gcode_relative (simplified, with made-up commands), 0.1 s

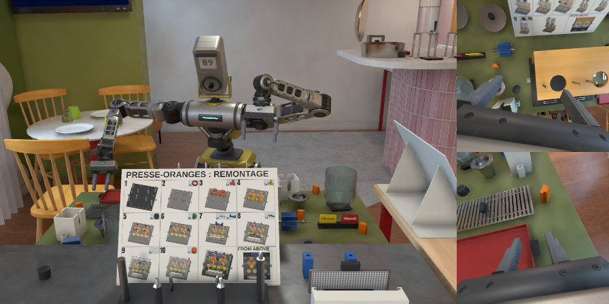R 442 -395 51, 69 20 -69, 28 -96 0, 44. L 375 300 310, 29 0 -96, 0 -100 0, 110. Base. Camera 1851 689 762, -90 -31 -31, -32 95 -2

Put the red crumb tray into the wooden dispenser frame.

T1 G91 G1 X-1.5 Y-0.4 Z-7.6
